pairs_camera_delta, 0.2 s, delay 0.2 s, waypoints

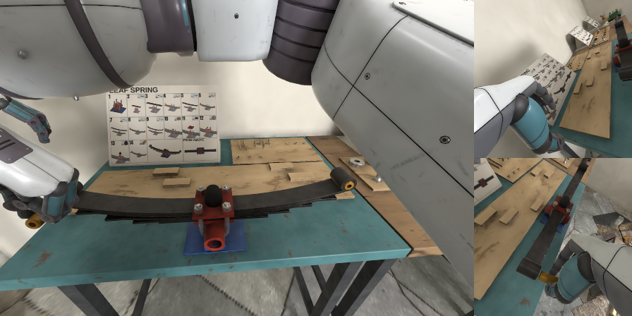R -328 92 307, -41 76 51, 91 33 24, 6, tips 22 38 153, 24 74 155, 9 56 78. L -529 -34 451, 19 73 66, -69 57 -45, 57, tips 21 -19 153, 30 -97 155, 6 -96 155. Base. Head -4 31. Camera 389, 0 -86 -52

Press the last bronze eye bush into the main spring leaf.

R: position x=+0 y=-1 z=-1 rotation rx=+3.9 ry=+1.7 rz=+1.5 grip=-6 thumb thumb_x=+1 thumb_y=+8 thumb_z=-2 index index_x=+2 index_y=-8 index_z=-3 middle middle_x=+0 middle_y=+0 middle_z=+0 | L: position x=+0 y=+0 z=+0 grip=-1 thumb thumb_x=+0 thumb_y=+0 thumb_z=+0 index index_x=+0 index_y=-1 index_z=+0 middle middle_x=+0 middle_y=+0 middle_z=+0 | base forward=+0 left=+0 turn_left=+0.0
